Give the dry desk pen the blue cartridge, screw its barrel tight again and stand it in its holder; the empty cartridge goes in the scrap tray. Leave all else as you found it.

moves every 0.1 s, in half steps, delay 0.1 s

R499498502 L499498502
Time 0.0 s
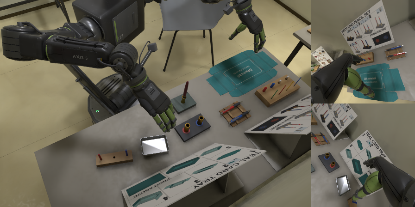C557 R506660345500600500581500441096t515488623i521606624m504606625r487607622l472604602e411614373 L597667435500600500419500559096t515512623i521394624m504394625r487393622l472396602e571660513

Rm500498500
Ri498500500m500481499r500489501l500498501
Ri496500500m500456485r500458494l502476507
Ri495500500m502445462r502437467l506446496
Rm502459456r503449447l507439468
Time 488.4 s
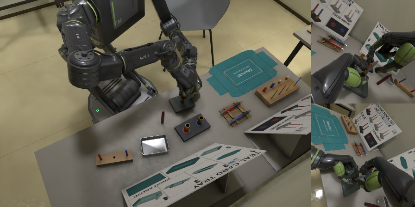C557 R537695396500600500593499463019t515530624i524564625m506564625r490540565l479539559e453627361 L538708397444531424420500559006t515469624i515438625m506457574r490460566l479461559e525715519

R499498502t500501500m500499500r500500498l500500498
Rt500503500i500495500m500495500r500500501l500499500 Lt500496500i500503500
Ri500495500r500500501l500500501
Rt499503500i500495500m500495500 Lt500496500i500503500
Rt499503500i500495500m500495500 Lt500496500i500504500
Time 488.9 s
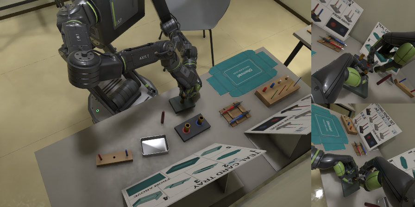C557 R537695396500600500593500463012t516532624i524559625m506560625r490540566l479539559e453627361 L538708397444531424420500559003t515466624i516440625m506457574r490460566l479461559e525715519

Rt500503500i500495500m500495500 Lt500496500
Rt500503501i500494500m500495500 Lt500499500i500501500
Rt500503501i500495500m500495500 Lt501494498i501505498m500500499r500500499l500500499
Rt500504500 Lt502489496i502510496m500500497r500500497l501500497
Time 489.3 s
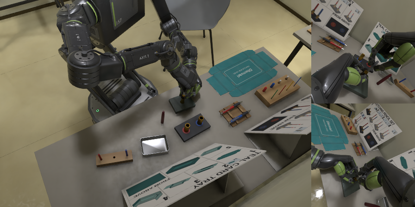C557 R537695396500600500593500463003t515536624i524554626m506554626r490540566l479539559e453627361 L538708397444531424420500559001t515465625i516442626m506457574r490460566l479461559e525715519

Rt500503499i499498499m500499499 Lt502487496i502511496
Rt501508497i499497498m500497497r500500498l500500499 Lt501487496i502511496m500500497r500500497
Rt501511496i499496498m499495497r500500497l501500497 Lm500500497r500500497l500500498
Rm499494496 Lm500500497l500500498
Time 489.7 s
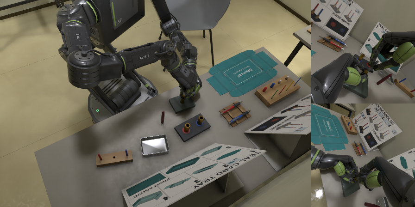C557 R537695396500600500593500463000t515537624i523549625m507553626r490540565l478539559e453627361 L538708397444531424420500559000t515463624i516443625m506457571r490460563l479461556e525715519

Rt500510497i499496499m499493497r500500497l501501497 Lm500500497r500500497l500499498
Rt500506498i499498499m500496498r500500497l501500498 Lm500500497r500499497l500499498
Rm500496499l500500498
Rt500506498r500500497l500500498 Lm500500497r500499497l500499498
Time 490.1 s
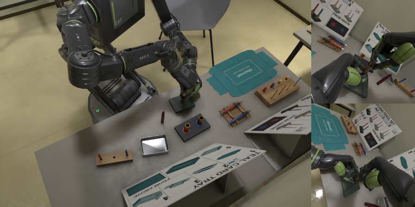C557 R537695396500600500593500463000t516540624i523548624m506551625r490540562l479540556e453627361 L538708397444531424420500559000t515463624i516443625m506456567r490459559l479460554e525715519

Rl500500498
hold
R501494502r500501498l500501498 Lm500499498r500499499l500499499
R501492502
